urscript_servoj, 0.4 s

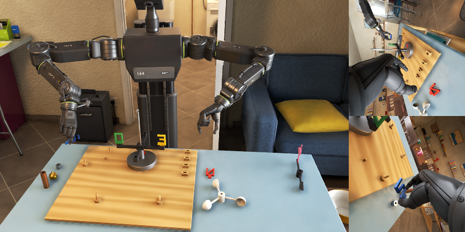R joints 108 81 -126 125 39 -46 42, 479 -333 112, 17 -25 -95, 93 35 8, 17, tips 13 19 105, 13 59 105, 6 37 54, -8 35 48, -18 35 44. L joints 68 76 -80 118 102 -35 -81, 483 218 134, 60 -8 -79, 14 99 0, 29, tips 13 -11 105, 13 -68 105, 6 -36 62, -8 -34 56, -18 -32 50. Torso joints 721. Base. Camera 1603 70 797, -88 1 -47, 3 100 -2
servoj([1.8786, 1.4164, -2.2045, 2.1870, 0.6755, -0.8042, 0.7345]) # right
rq_move(202) # right
set_thumb([0.013, 0.019, 0.105]) # right
set_index([0.013, 0.059, 0.105]) # right
set_middle([0.006, 0.037, 0.054]) # right
set_ring([-0.008, 0.035, 0.048]) # right
set_little([-0.018, 0.035, 0.044]) # right
servoj([1.1814, 1.3252, -1.3928, 2.0670, 1.7741, -0.6107, -1.4101]) # left
rq_move(164) # left
set_thumb([0.013, -0.011, 0.105]) # left
set_index([0.013, -0.068, 0.105]) # left
set_middle([0.006, -0.036, 0.062]) # left
set_ring([-0.008, -0.034, 0.056]) # left
set_little([-0.018, -0.032, 0.050]) # left
set_torso([0.721])
set_base([0.000, 0.000, 0.0000])

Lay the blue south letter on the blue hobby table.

servoj([1.6829, 1.4219, -2.2435, 2.1737, 0.2415, -0.8426, 0.7557]) # right
rq_move(249) # right
set_thumb([0.013, 0.026, 0.103]) # right
set_index([0.014, 0.051, 0.103]) # right
set_ring([-0.008, 0.035, 0.049]) # right
servoj([1.1978, 1.1138, -1.3965, 2.2673, 1.0312, -0.5937, -0.6871]) # left
set_thumb([0.013, -0.010, 0.105]) # left
set_middle([0.006, -0.037, 0.061]) # left
set_ring([-0.008, -0.034, 0.055]) # left
set_torso([0.722])
set_base([0.000, 0.000, -0.0003])
